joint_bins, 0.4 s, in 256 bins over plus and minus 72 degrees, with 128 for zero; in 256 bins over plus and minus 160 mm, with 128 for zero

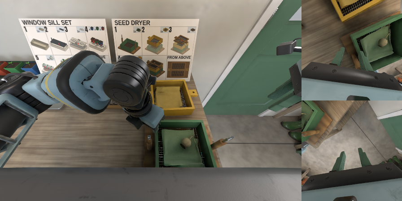R joints 110 76 -58 123 100 -110 -11, 392 -375 187, 0 0 -100, 86 -52 0, 40. L joints 107 20 -74 125 84 -97 67, 351 6 104, 0 -18 -98, -58 -80 14, 44. Torso joints 358. Base. Head 0 54. Camera 204 0 449, 59 0 -81, 0 -100 0

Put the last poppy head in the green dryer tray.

128 128 128 128 128 128 128 92 127 155 133 133 135 127 119 103 128 128 128 128 128 128
